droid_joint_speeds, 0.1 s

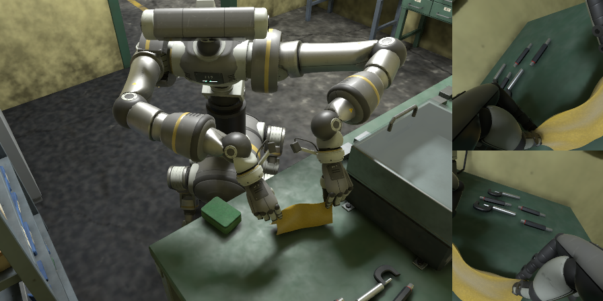R joints 127 -3 -93 74 -108 51 -114, 697 250 937, -15 31 -94, 90 43 0, 0, tips 14 30 105, 17 43 106, 5 38 53, -9 36 47, -18 35 43. L joints 1 107 27 120 64 -62 72, 643 374 935, 0 0 -100, -93 -37 0, 0, tips 12 -30 105, 14 -41 105, 6 -38 53, -8 -36 47, -18 -35 42. Torso joints 122. Camera 1323 265 1697, -74 -16 -66, -17 98 -4

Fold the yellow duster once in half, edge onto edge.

[-0.02, -0.19, 0.06, -0.49, 0.17, -0.01, -0.33, 1.00, 0.000, 0.000, 0.000, 0.000, 0.000, 0.000, 0.000, 0.000, 0.000, 0.000, 0.000, 0.000, 0.000, 0.000, 0.000, -0.21, 0.28, 0.09, -0.39, 0.23, 0.29, -0.19, 1.00, 0.000, 0.000, 0.000, -0.011, -0.013, 0.001, 0.000, 0.000, 0.000, 0.000, 0.000, 0.000, 0.000, 0.000, 0.000, 0.000]
